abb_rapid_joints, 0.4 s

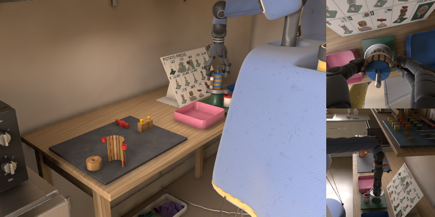R joints 142 55 -140 109 -78 24 -128, 681 -479 175, 0 -1 -100, -14 -99 1, 81, tips 0 -52 176, 15 50 178, -15 53 178. Torso joints 560. Base. Camera -376 844 645, 70 -61 -37, -66 -75 0
MoveAbsJ [142.2,55.0,-139.9,108.9,-77.9,23.7,-127.8], vmax, fine, tool0;
g_MoveTo 80.9;
Set_thumb [0.0,-51.7,176.4];
Set_index [15.2,50.0,177.8];
Set_middle [-15.2,53.3,178.1];
Set_torso [559.5];
Set_base [0.0,0.0,0.0];

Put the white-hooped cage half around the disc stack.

MoveAbsJ [142.0,55.1,-139.9,108.9,-77.8,23.6,-127.8], vmax, fine, tool0;
g_MoveTo 82.8;
Set_thumb [0.0,-53.6,176.4];
Set_index [15.2,51.9,177.8];
Set_middle [-15.2,55.3,178.0];
